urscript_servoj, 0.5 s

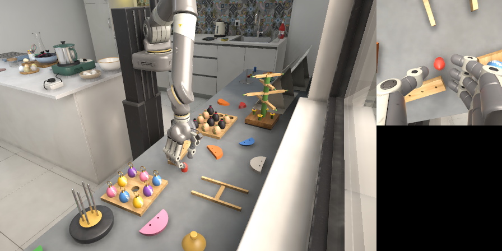R joints 33 56 -16 106 -139 -27 -137, 413 -367 868, 0 0 -100, -34 -94 0, 41, tips 0 -33 176, 30 31 178, 0 31 178, -30 31 178. Torso joints 921. Base. Camera 840 -1044 1451, -45 76 -48, 87 49 -3
servoj([0.5792, 0.9733, -0.2708, 1.8428, -2.4283, -0.4732, -2.3959])
rq_move(187)
set_thumb([0.000, -0.033, 0.176])
set_index([0.030, 0.031, 0.178])
set_middle([0.000, 0.031, 0.178])
set_ring([-0.030, 0.031, 0.178])
set_torso([0.921])
set_base([0.000, 0.000, 0.0000])

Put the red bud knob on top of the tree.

servoj([0.6039, 1.0288, -0.2406, 1.8137, -2.4360, -0.4328, -2.4544])
rq_move(186)
set_base([0.000, 0.000, -0.0001])
